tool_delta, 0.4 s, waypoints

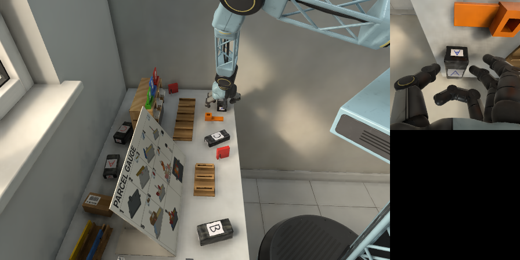R 138 786 1103, 4 85 52, -100 0 9, 68, tips 0 -47 176, 30 71 178, 0 44 178, -30 -25 119. Base. Camera 840, 0 67 74, 100 0 0

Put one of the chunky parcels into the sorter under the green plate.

R504501511500500501500t500500500i500500500m500499500r500500501 B500500500
